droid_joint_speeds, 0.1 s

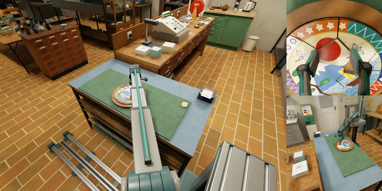R joints 47 89 149 149 0 -88 82, 563 -558 848, -1 -1 -100, -77 64 0, 59. Torso joints 605. Base. Camera 4 103 1601, 43 -60 -68, -81 -59 0

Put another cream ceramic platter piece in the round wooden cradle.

[0.00, 0.00, 0.000, 0.000, 0.00, 0.00, 0.00, 0.23, 0.000, 0.000, 0.000, 0.00]
